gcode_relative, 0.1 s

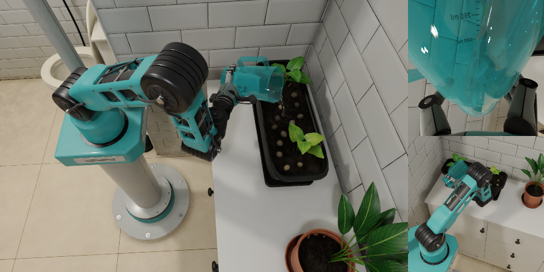R 470 97 187, 38 89 -25, 21 -35 -91, 77, tips 0 -46 122, 19 46 123, 0 46 123, -19 45 123. Camera 361 -487 861, -1 49 -87, 100 -4 -3

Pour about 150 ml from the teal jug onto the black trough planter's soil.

G91 G1 X0.2 Y0.3 Z0.8 A0.0 B0.0 C0.0 S62.3
